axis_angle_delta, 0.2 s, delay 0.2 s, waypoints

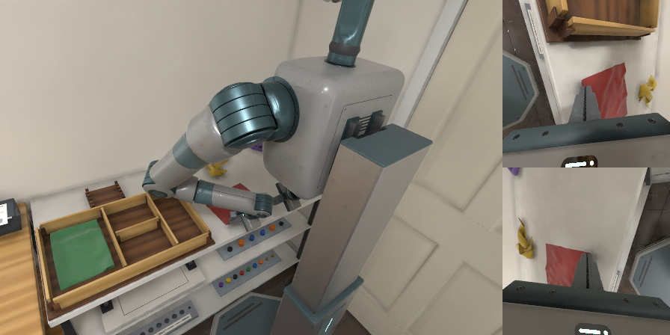R 327 -188 20, 60 -1 -80, -80 1 -60, 2. L 326 29 21, 60 -1 -80, 80 0 60, 2. Base. Camera -319 550 855, 62 -56 -56, -60 -79 12

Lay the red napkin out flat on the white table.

right position: -0.7 -0.1 0.3; rotation: 0.02 -1.00 0.00 1.3; gripper: 0.2
left position: -0.8 0.1 0.3; rotation: 0.05 -0.98 0.18 1.5; gripper: 0.5
base: 0.0 0.0 0.0
